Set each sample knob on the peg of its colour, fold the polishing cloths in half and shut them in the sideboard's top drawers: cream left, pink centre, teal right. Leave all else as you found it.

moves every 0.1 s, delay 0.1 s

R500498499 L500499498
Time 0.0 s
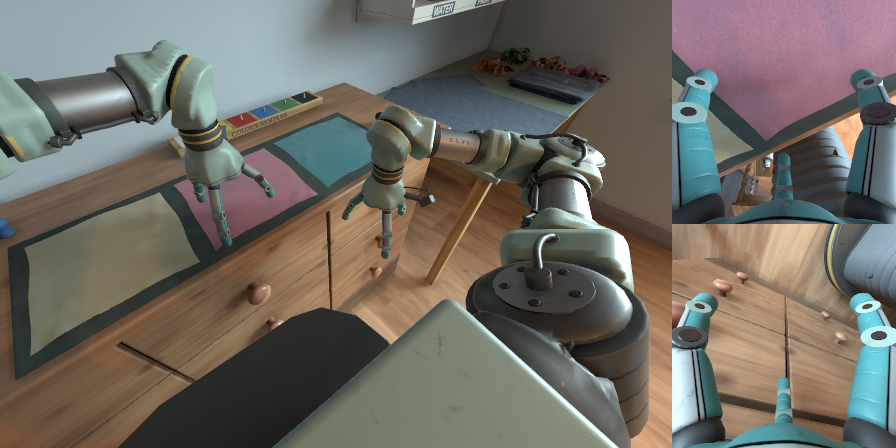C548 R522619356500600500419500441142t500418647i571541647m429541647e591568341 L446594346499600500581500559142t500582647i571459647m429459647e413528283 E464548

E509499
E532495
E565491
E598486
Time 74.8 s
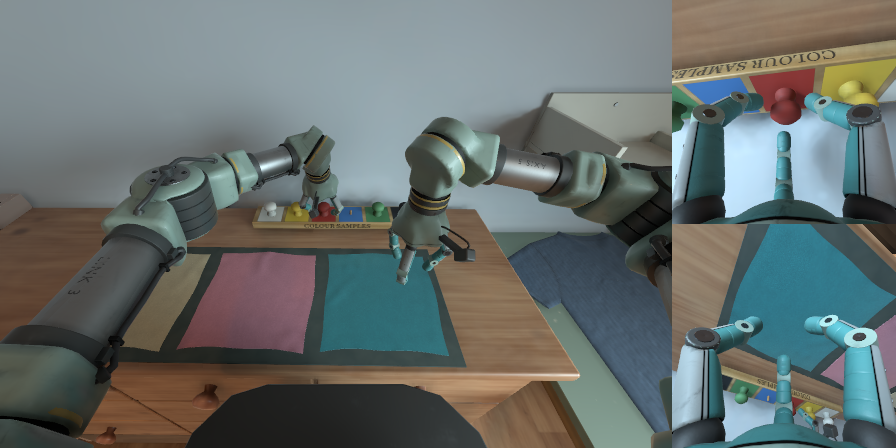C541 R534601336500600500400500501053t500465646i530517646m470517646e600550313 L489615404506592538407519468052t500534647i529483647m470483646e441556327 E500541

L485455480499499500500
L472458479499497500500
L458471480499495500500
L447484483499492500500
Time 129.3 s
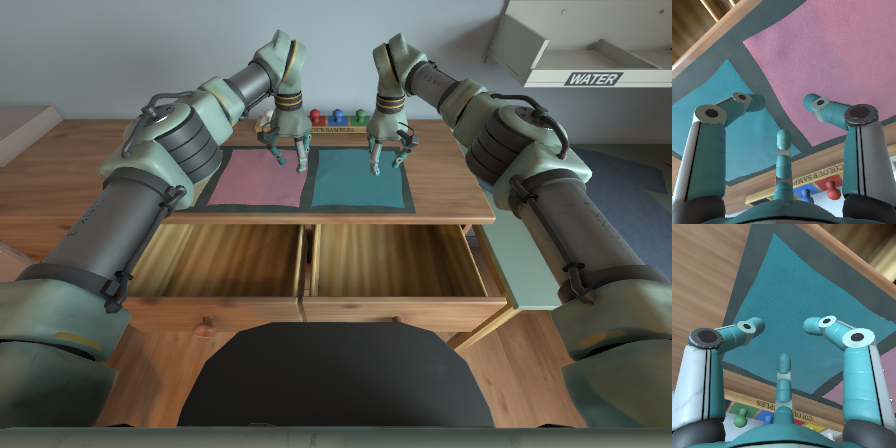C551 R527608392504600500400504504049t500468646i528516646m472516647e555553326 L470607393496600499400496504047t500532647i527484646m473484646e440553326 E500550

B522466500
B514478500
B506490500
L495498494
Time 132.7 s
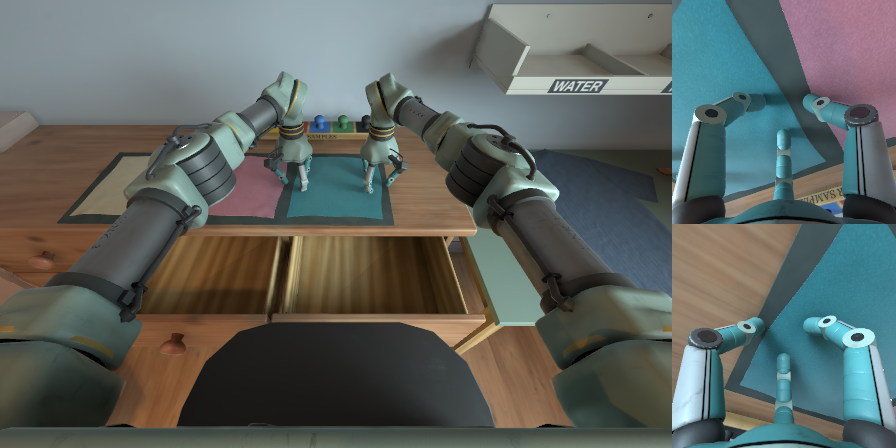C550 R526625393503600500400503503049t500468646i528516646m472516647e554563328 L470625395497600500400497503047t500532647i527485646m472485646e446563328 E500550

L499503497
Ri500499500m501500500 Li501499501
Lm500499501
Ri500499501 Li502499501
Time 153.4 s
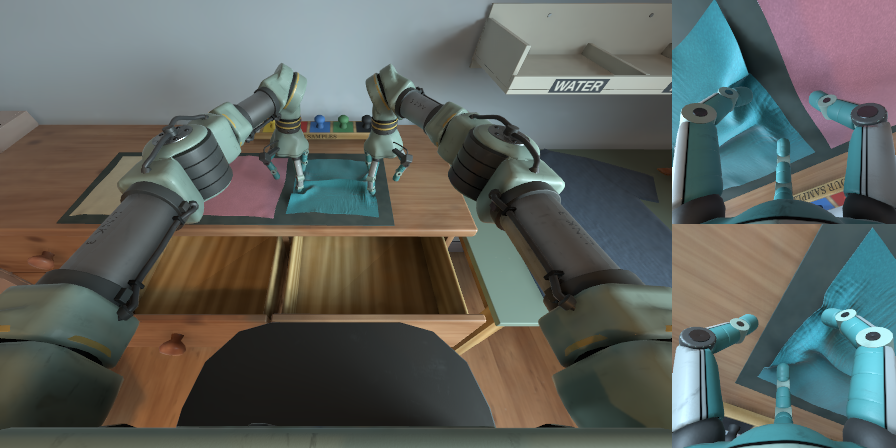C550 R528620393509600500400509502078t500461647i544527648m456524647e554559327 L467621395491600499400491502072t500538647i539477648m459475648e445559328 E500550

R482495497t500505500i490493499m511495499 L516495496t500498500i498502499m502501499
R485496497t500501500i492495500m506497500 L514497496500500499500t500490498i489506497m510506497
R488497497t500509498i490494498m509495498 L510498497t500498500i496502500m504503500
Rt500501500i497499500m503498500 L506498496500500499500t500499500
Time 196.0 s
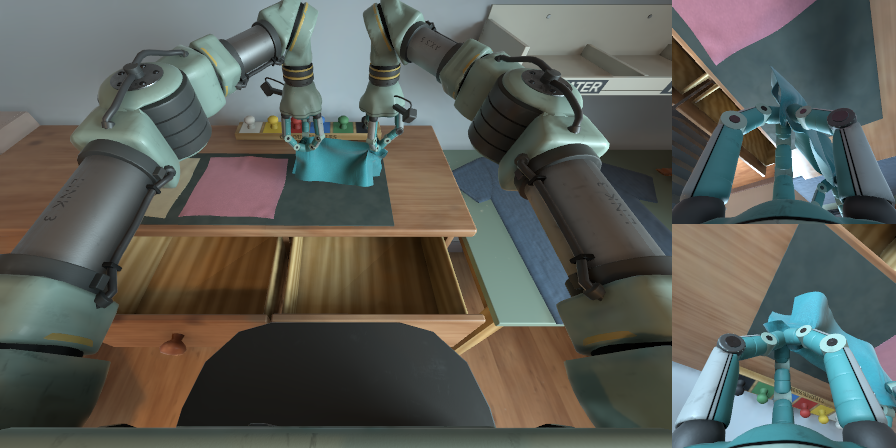C550 R523593390505600500400505502000t500495641i507503643m492502643e555542327 L480593389499600499500501600000t500511643i505496642m495496642e444541328 E500550

hold
hold
hold
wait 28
R501499494 L501499493
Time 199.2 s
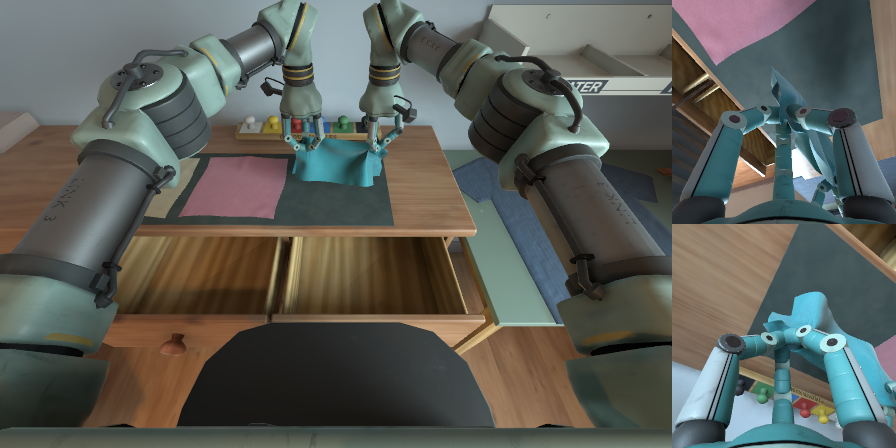C550 R523593390505600500400505502000t500495641i507503643m492502643e555542327 L480593389499600499500501600000t500511643i505496642m495496642e444541328 E500550

R503499489 L502499489
R506498480 L505500480
R508498471 L508500471
R512497462 L511501462
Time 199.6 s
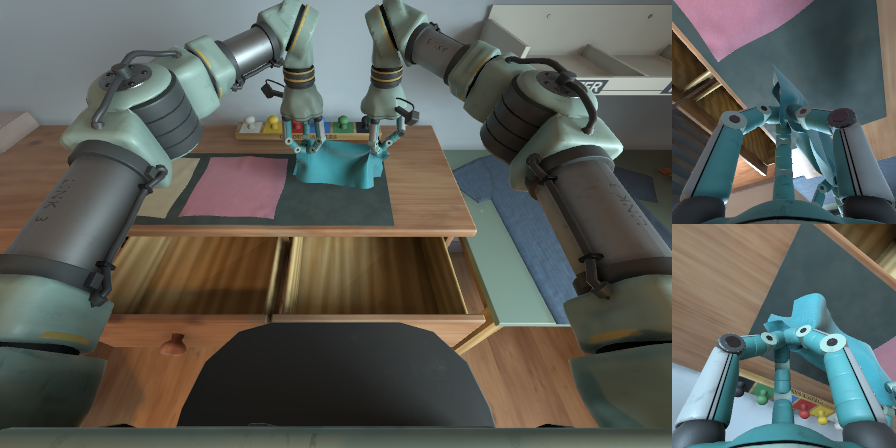C550 R524593387506600501400506502000t500495641i507503643m492502643e559543327 L481593386499600499500501600000t500511643i505496642m495496642e441541327 E500550

R514498456 L513501456
R515497453e544510491 L514501454
R515497451 L514501453500500499500
R515497451 L514501453
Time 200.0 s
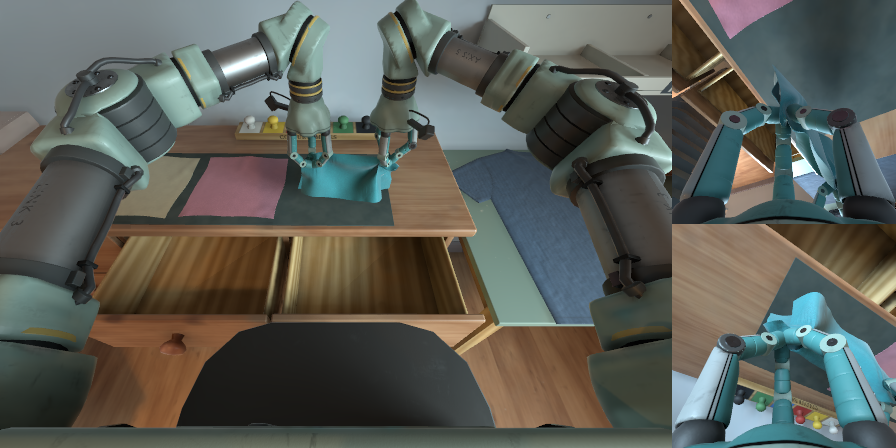C550 R528592374506600501400506502000t500495641i507503643m492502643e575544325 L485594373499600499500501600000t500511643i505496642m495496642e432542327 E500550

R515497451 L514501453
R515498452 L514501452
R515498452 L514502452500500500500
R515500453 L514504452
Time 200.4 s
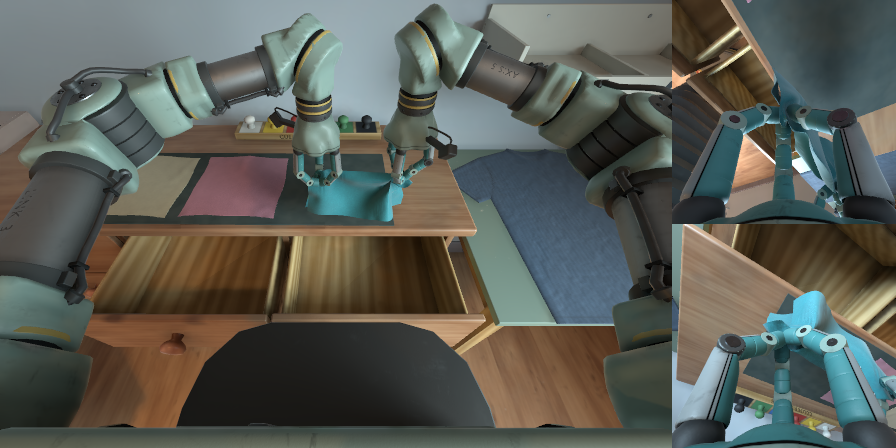C550 R533592358505600501400505502000t500495641i507503643m492502643e587547321 L490595358499600500500500600000t500511643i505496642m495496642e427544327 E500550

R514502453 L514507453e501515501
R513509455 L513513455e505520502
R512516458 L512519459499500500500
R511525465498500500500 L510527465498500500500
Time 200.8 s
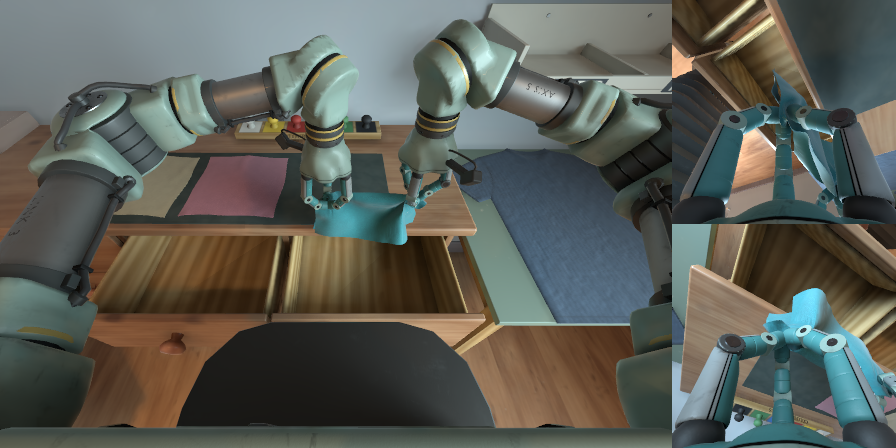C550 R538593344505600501400505502000t500495641i507503643m492502643e597549316 L495597343499600500500500600000t500511643i505496642m495496642e426548327 E500550

R509532471497500500500 L509534471497500500500
R507539477496500500500 L507540478496500500500
R505542483496500500500 L505543483496500500500
R504545487496500500500 L503545487
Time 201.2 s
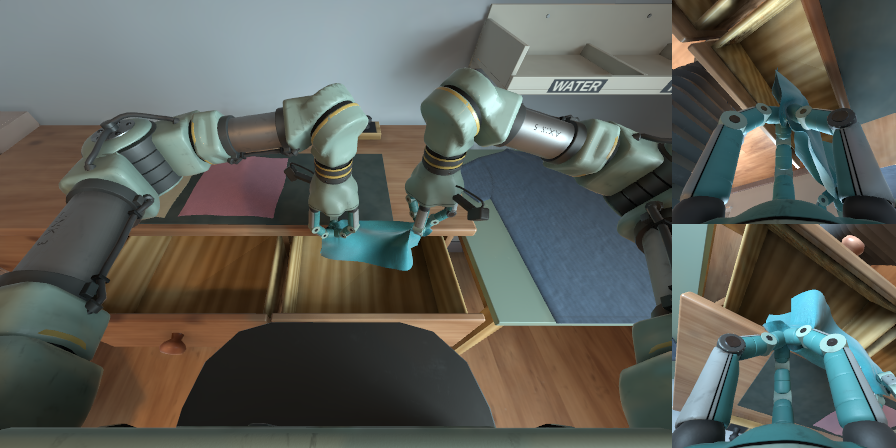C550 R541604335505600498400505502000t500495641i507503643m492502643e602557313 L497609334499600497500503600000t500511643i505496642m495496642e428557327 E500550

R502546489497500500500 L502546489497500499500
R502547490497500500500 L501547490497500499500
R501547490497500500500 L501547490496500499500
R501547491496500500500 L501547490496500500500
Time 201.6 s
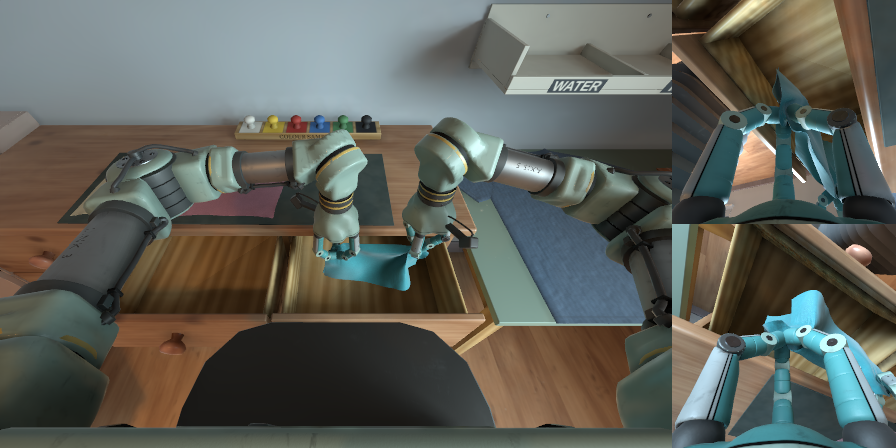C550 R542619332505600494400505502000t500495641i507503643m492502643e604568310 L498624331499600493500507600000t500511643i505496642m495496642e428568326 E500550

R500546491495500500500 L500547490496500500500
R500546490495500500500 L500547490496500500500e503536490
R499546490495500500500 L500547491496500500500
R499547490496500500500 L499548490495500500500
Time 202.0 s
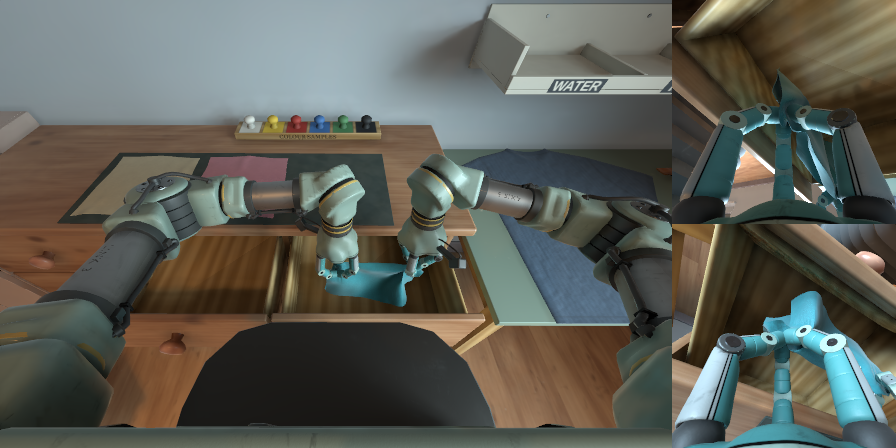C550 R542635329505599489400505502000t500495641i507503643m492502643e604577308 L499640328499599488500512599000t500511643i505496642m495496642e429579324 E500550

R499546490496500500500 L499547491495500500500
R500543491496500500500 L499543491496500500500
R500538492496500500500 L499538492497500500500
R500529493 L499529494497500499500
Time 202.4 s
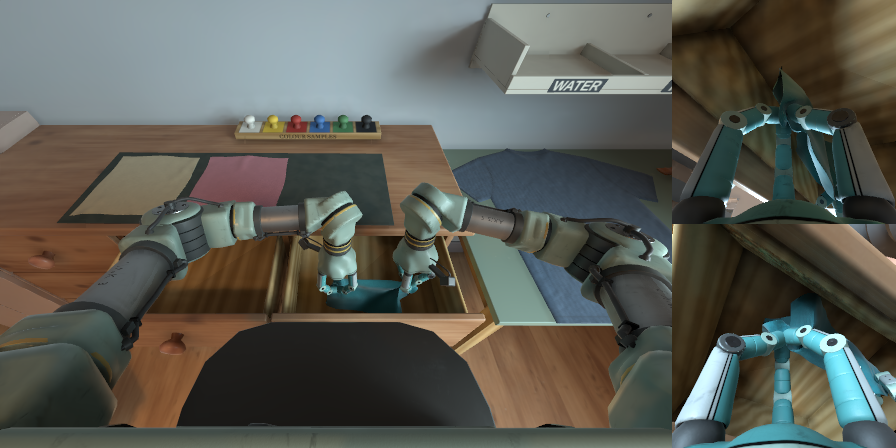C550 R542650326505599484400505501000t500495641i507503643m492502643e603586305 L499655325499599483500517599000t500511643i505496642m495496642e430589320 E500550

R499520495498500500500 L499520496
R499510497 L499510497
L499504498500500500500
hold
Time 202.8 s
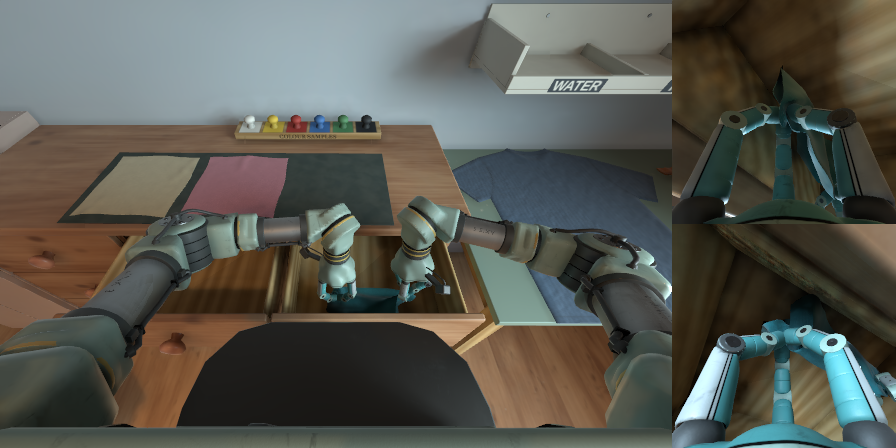C550 R542657325505598481400505501000t500495641i507503643m492502643e602591303 L499661324500598480500520598000t500511643i505496642m495496642e430594317 E500550

hold
hold
hold
hold
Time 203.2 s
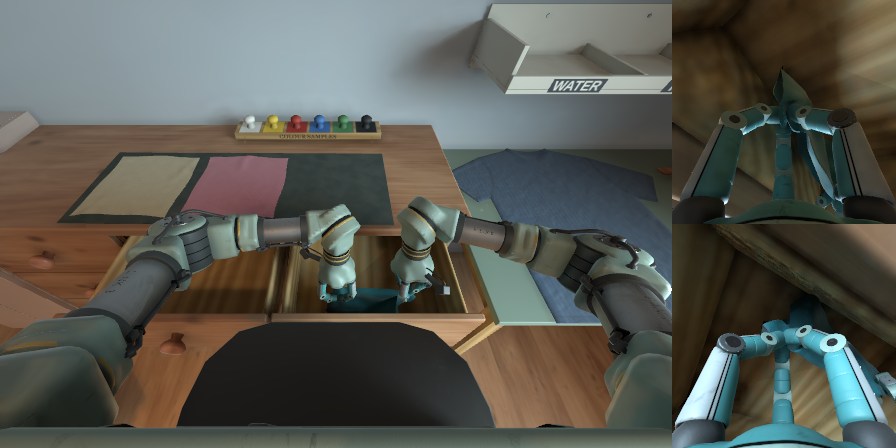C550 R542657325505598481400505501000t500495641i507503643m492502643e602591303 L499662324499598481500519598000t500511643i505496642m495496642e430595317 E500550

R499498500 L499498500
R498498501 L499498501
hold
hold
hold
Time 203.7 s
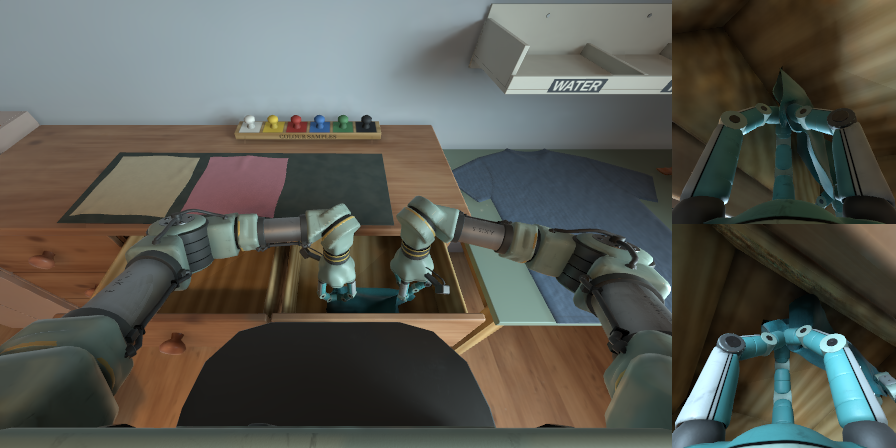C550 R542657325505598481400505501000t500495641i507503643m492502643e601591303 L499662325499598481500519598000t500511643i505496642m495496642e430594318 E500550

hold
hold
hold
hold
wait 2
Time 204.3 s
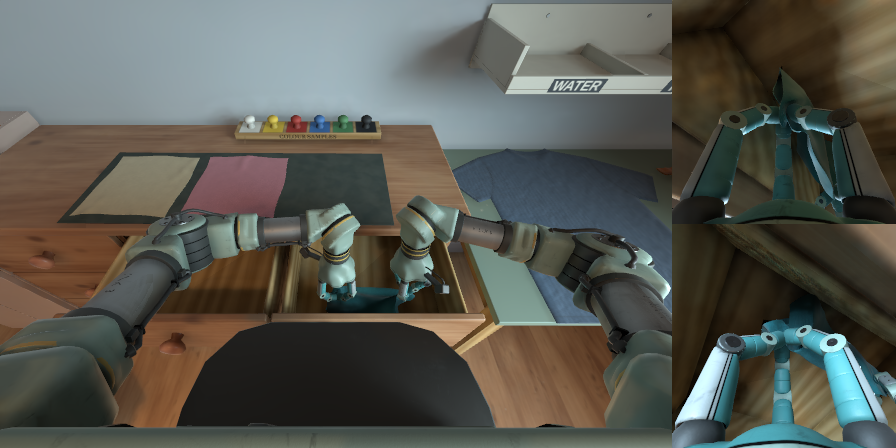C550 R542657325505598481400505501000t500495641i507503643m492502643e601591303 L499662325499598481500519598000t500511643i505496642m495496642e431594318 E500550

hold
hold
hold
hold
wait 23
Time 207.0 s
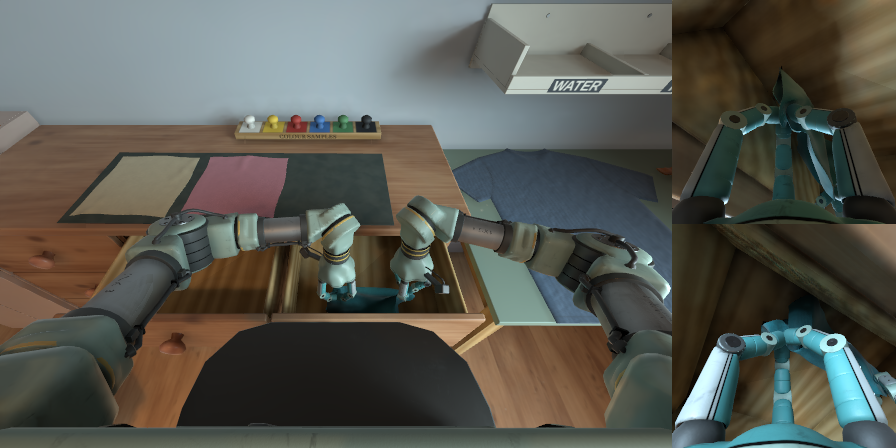C550 R542657325505598481400505501000t500495641i507503643m492502643e601591303 L499662325499598481500519598000t500511643i505496642m495496642e430594318 E500550

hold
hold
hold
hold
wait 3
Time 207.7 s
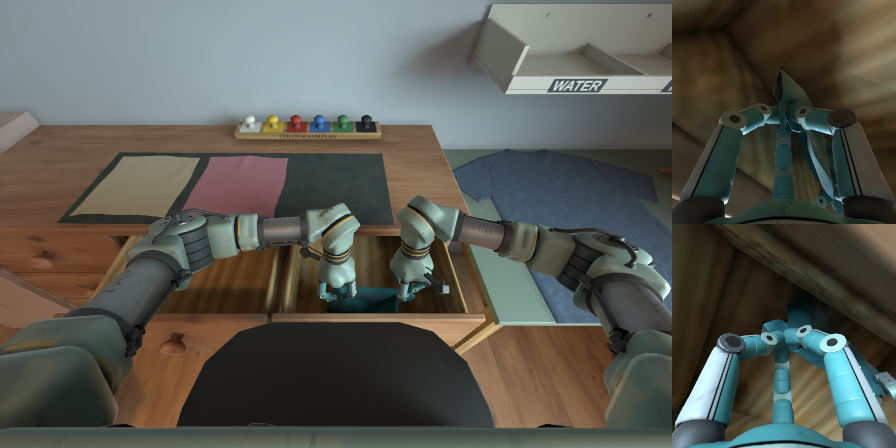C550 R542657325505598481400505501000t500495641i507503643m492502643e601591303 L499662325499598481500519598000t500511643i505496642m495496642e430594318 E500550

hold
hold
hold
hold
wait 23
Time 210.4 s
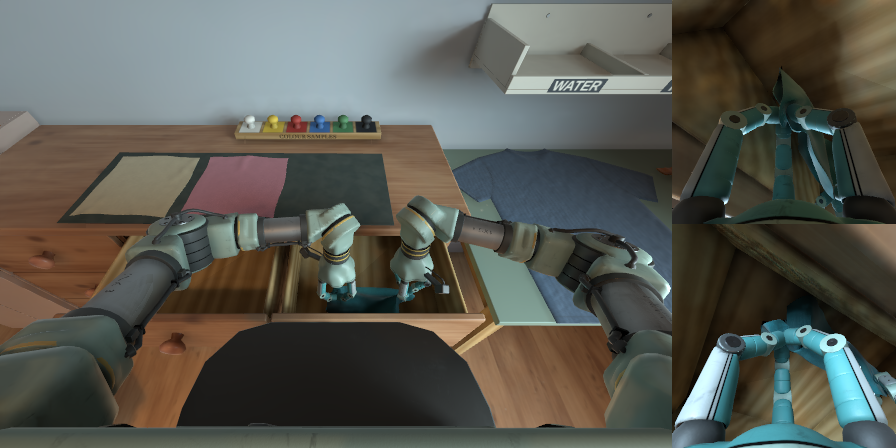C550 R542657325505598481400505501000t500495641i507503643m492502643e601591303 L499662325499598481500519598000t500511643i505496642m495496642e430594318 E500550

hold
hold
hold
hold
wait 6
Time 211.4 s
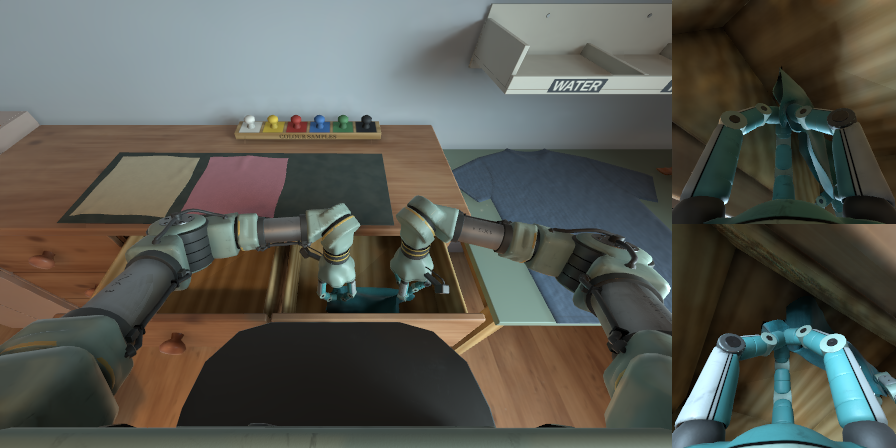C550 R542657325505598481400505501000t500495641i507503643m492502643e601591303 L499662325499598481500519598000t500511643i505496642m495496642e430594318 E500550

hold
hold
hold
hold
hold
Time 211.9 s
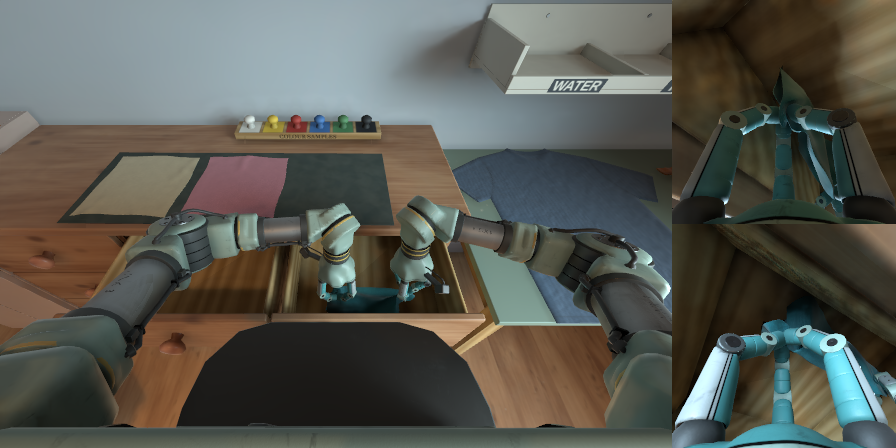C550 R542657325505598481400505501000t500495641i507503643m492502643e601591303 L499662325499598481500519598000t500511643i505496642m495496642e430594318 E500550

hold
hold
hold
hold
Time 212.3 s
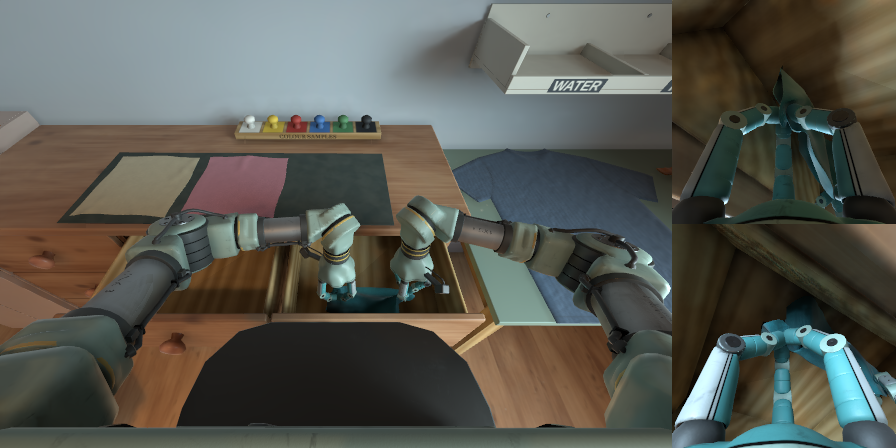C550 R542657325505598481400505501000t500495641i507503643m492502643e601591303 L499662325499598481500519598000t500511643i505496642m495496642e430594318 E500550

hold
R500500499 L500500499
R500503499 L500503499
R500508498500500499500 L500507499
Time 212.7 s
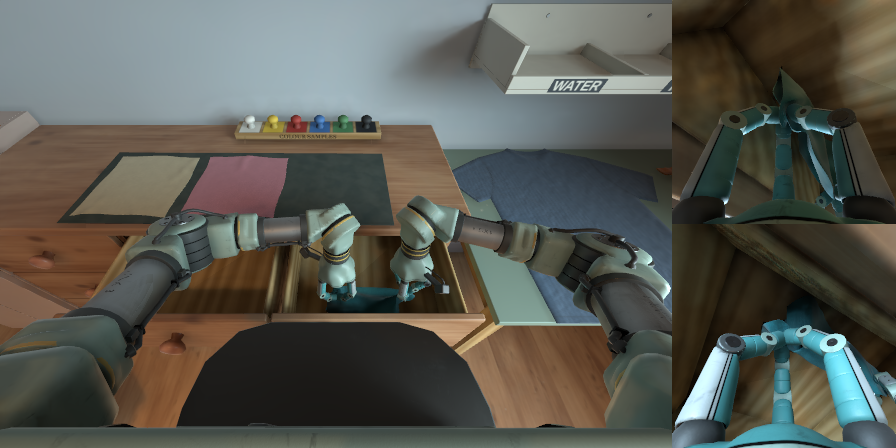C550 R542657325505598481400505501000t500495641i507503643m492502643e601591303 L499662325499598481500519598000t500511643i505496642m495496642e431594318 E500550

R500512499501500499500m520491486 L500511499
R499516502502500499500 L500514502502501500500
R499517506504500500500 L500516506504501500500
R500517510505500500500 L500516510505500500500
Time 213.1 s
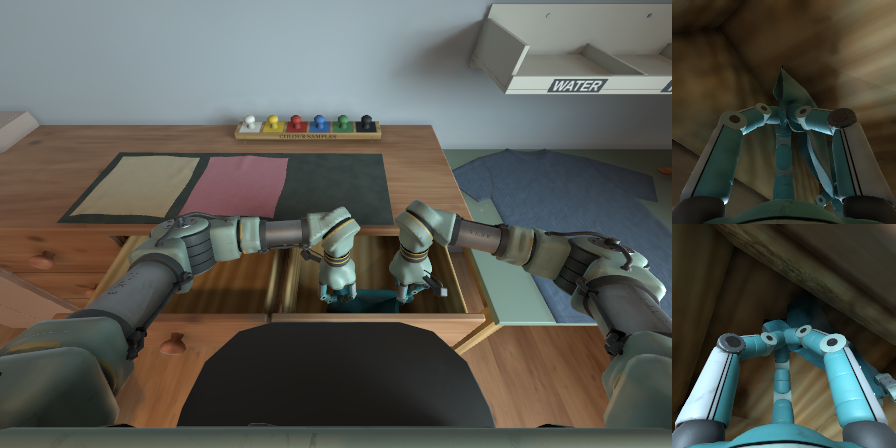C550 R542660325506598482400506501000t500495641i507503643m492502643e601593303 L499665325499598481500519598000t500511643i505496642m495496642e431596317 E500550

R500516514506500500500t500510494 L500515513506500500500
R500515515506500500500 L499515514506500500500
R499515516507500500500e494502502 L499515514507500500500
R499515516507500500500 L499515514506500500500
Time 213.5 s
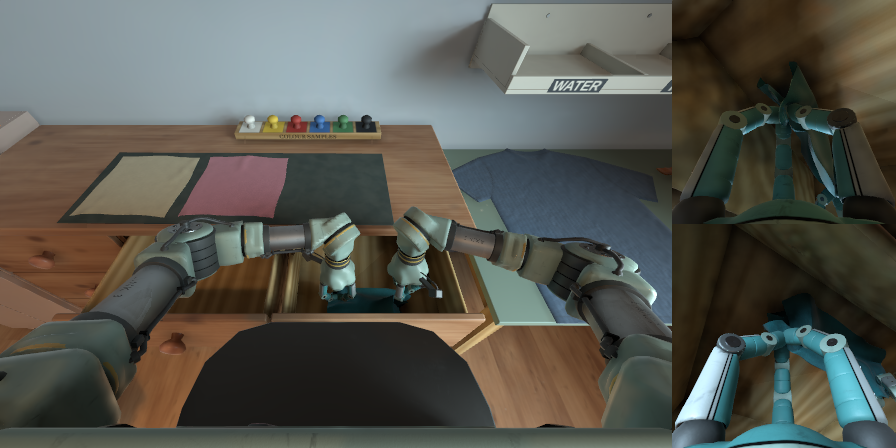C550 R542666330506599487400506502000t500495641i507503643m492502643e599596302 L499670329499599487501513599000t500511643i505496642m495496642e433598316 E500550

R499514516507500500500 L499515514507500500500
R500514515506500500500 L499515514507500500500e506502500
R500514515506500500500e494504502 L500514513507500500500e505502500
R500513515507500500500e495500504 L500512513507500500500e504500501
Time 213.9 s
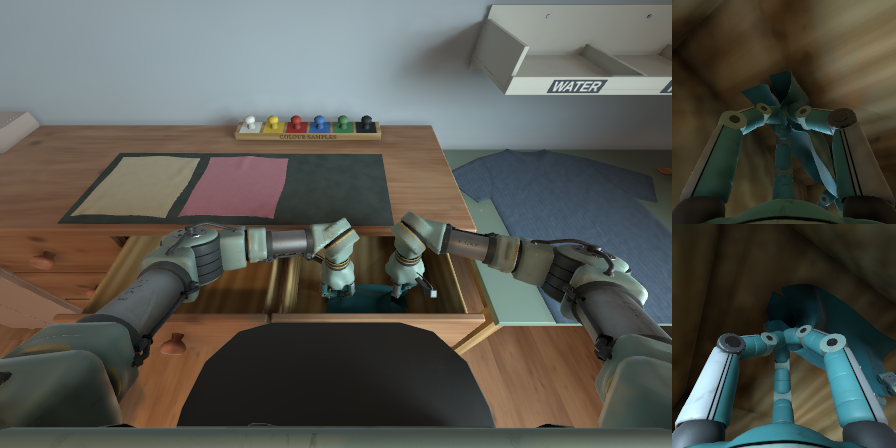C550 R542672335506600495400506502000t500495641i507503643m492502643e598597302 L499676334499600494501506600000t500511643i505496642m495496642e434600315 E500550

R500512514509500500500 L500510511508500499500e503500500
R499511513510500500500 L499508510509500500500e501499500
R499511512510500500500e497503499 L499506509510500500500e501498501
R499511512510500499500e497503500 L499506508511500500500e501498501
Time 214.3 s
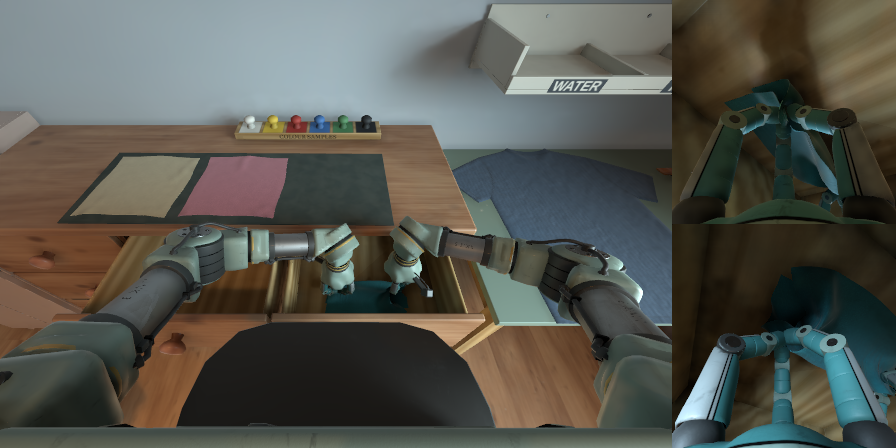C550 R542676340506600503400506503000t500495641i507503643m492502643e597598302 L499680338499600502501498600000t500511643i505496642m495496642e435600315 E500550

R499510512511500500500e497502501 L499505508511500500500e501498501
R499510512511500500500 L499505508511500500500e501499501
R499510512511500500500 L500505508510500500500e502499501
R499510512510500500500 L500505508510500499500e503499501
